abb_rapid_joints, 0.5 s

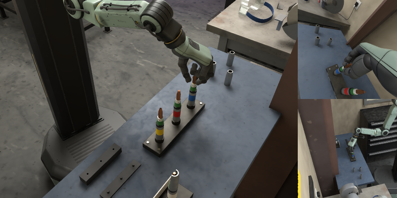R joints -12 11 97 23 -78 -39, 583 197 152, 0 -1 -100, 62 78 -1, 8, tips 19 43 148, 31 66 149, 8 73 150, -13 52 68. Torso joints 844. Base. Camera 1077 -351 767, -57 43 -70, 60 80 0
MoveAbsJ [-11.6,10.9,96.5,22.7,-78.5,-38.9], vmax, fine, tool0;
g_MoveTo 7.6;
Set_thumb [18.8,42.8,147.7];
Set_index [30.9,65.9,149.4];
Set_middle [7.6,73.1,149.9];
Set_ring [-13.4,51.9,67.6];
Set_torso [844.1];
Set_base [0.0,0.0,0.0];

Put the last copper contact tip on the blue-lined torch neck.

MoveAbsJ [-8.3,24.9,76.1,37.1,-98.5,-82.5], vmax, fine, tool0;
g_MoveTo 7.4;
Set_thumb [18.8,43.0,147.7];
Set_index [30.8,67.2,149.3];
Set_middle [7.6,72.2,149.9];
Set_ring [-13.3,51.7,68.0];
